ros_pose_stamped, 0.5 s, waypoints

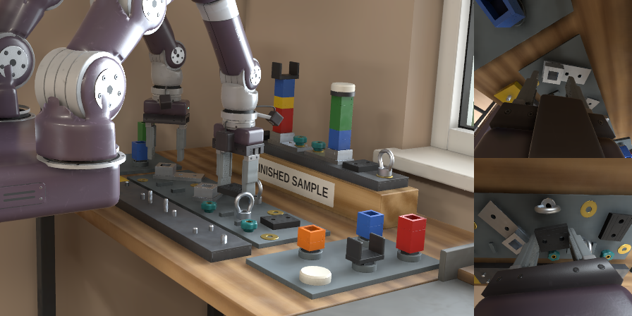R 459 -20 51, 0 0 -100, 18 -98 0, 57. L 454 253 62, 0 0 -100, 74 -67 0, 56. Base. Camera -398 -1258 448, 56 80 -22, 83 -56 4
right_pose: {position: {x: 0.4590, y: -0.0205, z: 0.0508}, orientation: {x: 0.996, y: 0.092, z: -0.001, w: 0.000}}
right_gripper: {position: 0.0574}
left_pose: {position: {x: 0.4537, y: 0.2532, z: 0.0619}, orientation: {x: 0.914, y: 0.406, z: -0.002, w: 0.001}}
left_gripper: {position: 0.0560}
base: {forward: 0.0000, left: 0.0000, turn_left: 0.000}

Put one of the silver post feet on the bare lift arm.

right_pose: {position: {x: 0.4585, y: -0.0200, z: 0.0509}, orientation: {x: 0.996, y: 0.092, z: -0.001, w: 0.000}}
right_gripper: {position: 0.0474}
left_pose: {position: {x: 0.4533, y: 0.2531, z: 0.0341}, orientation: {x: 0.914, y: 0.407, z: 0.002, w: -0.001}}
base: {forward: 0.0000, left: 0.0001, turn_left: 0.000}
